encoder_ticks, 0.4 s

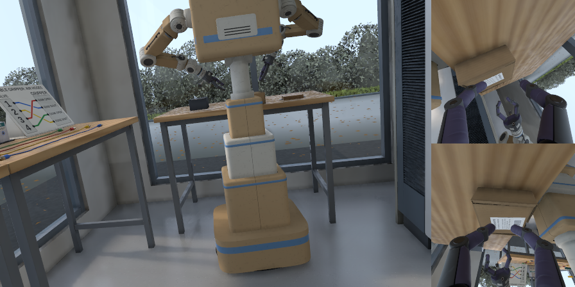R joints 58 49 -67 119 -70 -6 -33, 309 -161 972, 0 50 -87, -100 -5 -3, 27, tips 0 -22 146, 0 21 146. L joints 43 53 -81 122 -23 -18 -66, 318 86 955, 28 -74 -62, 92 1 40, 60, tips 0 39 146, 0 -38 147. Torso joints 612. Base. Camera -1686 169 1004, 98 0 -20, -2 -99 -13
2702,2607,1283,3402,1249,1979,1676,27,0,-22,146,0,21,146,2540,2649,1128,3436,1789,1841,1299,60,0,39,146,0,-38,147,612,0,0,2048

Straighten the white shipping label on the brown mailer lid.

2695,2457,1216,3363,1269,1875,1723,19,0,-19,145,0,17,146,2583,2497,1125,3299,1659,1928,1524,60,0,39,146,0,-38,146,611,0,0,2048
